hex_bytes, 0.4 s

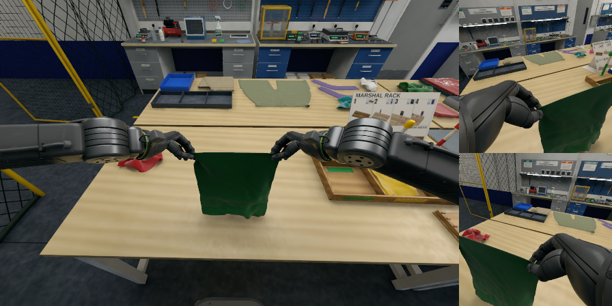R 124 332 319, -58 82 1, 2 0 100, 0, tips 15 36 103, 17 48 105, 3 47 104, -10 44 102, -23 45 92. L -107 334 321, 57 82 -1, -1 0 -100, 0, tips 14 -38 102, 18 -48 105, 3 -47 104, -11 -43 102, -23 -45 92. Base. Head 0 45. Camera 636, 0 71 71, 100 0 0

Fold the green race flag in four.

75CA0E8EB80A7F87FCFFF8008008008008008008008008008008008008008008007765FB8E28037F6805FFF800800800800800800800800800800800800800800800800800800800800
